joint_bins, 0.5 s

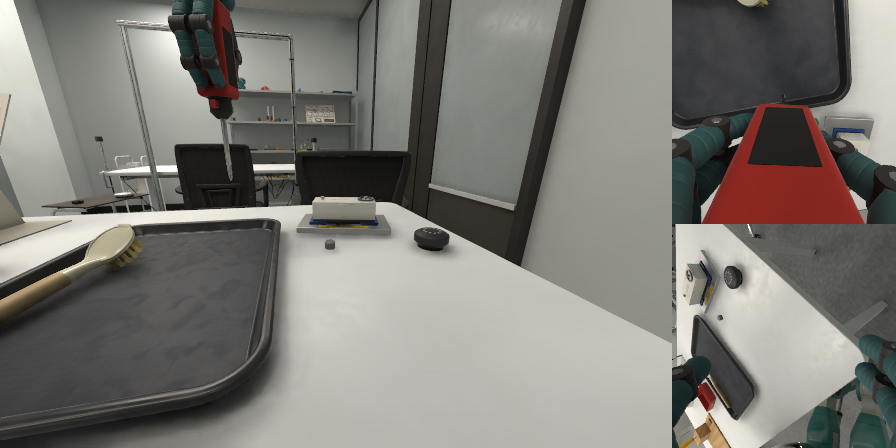R joints 156 116 -118 124 -53 60 -40, 437 -257 960, 23 60 -77, -27 -72 -64, 109, tips 0 -64 145, 12 63 146, -12 62 147. L joints 124 93 -68 106 -69 105 65, 463 322 1004, 1 0 -100, 94 34 1, 35, tips 0 25 145, 12 -27 146, -12 -27 146. Torso joints 350. Base. Head 22 17. Camera 177 36 916, 88 36 -30, 38 -93 0

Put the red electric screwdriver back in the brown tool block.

128 128 128 128 128 128 128 222 128 128 128 128 128 128 128 128 128 120 189 139 168 146 129 110 41 128 128 128 128 128 128 128 128 128 128 128 128 128 128 128
